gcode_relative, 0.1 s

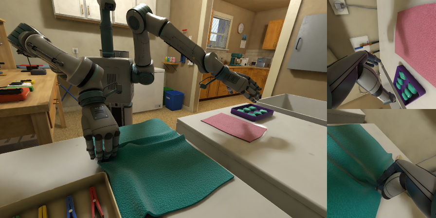R 601 142 26, -1 0 -100, 83 56 -1, 0, tips 17 35 123, 22 52 120, 4 48 123, -12 48 120, -28 50 106. L 320 653 125, -44 69 -58, -87 -50 7, 93, tips 15 10 122, 21 -103 119, 4 -105 123, -13 -106 119, -28 -102 98. Camera 936 249 284, -93 8 -35, 6 100 5

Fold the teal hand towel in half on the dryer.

T2 G91 G1 X-1.9 Y-0.8 Z3.7 A3.1 B4.1 C0.7 S93.1
